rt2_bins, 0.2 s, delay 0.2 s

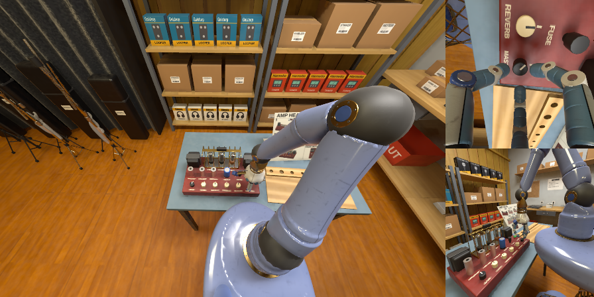R 333 10 103, 0 0 -100, 91 -42 0, 32, tips 0 -24 146, 20 12 146, -20 12 146. Base. Head 0 52. Camera 14 151 794, 61 0 -79, 0 -100 0

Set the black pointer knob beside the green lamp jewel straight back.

0 128 128 124 128 128 128 198 128 128 128 128 128 128 128 128 128 128 128 128 128 128
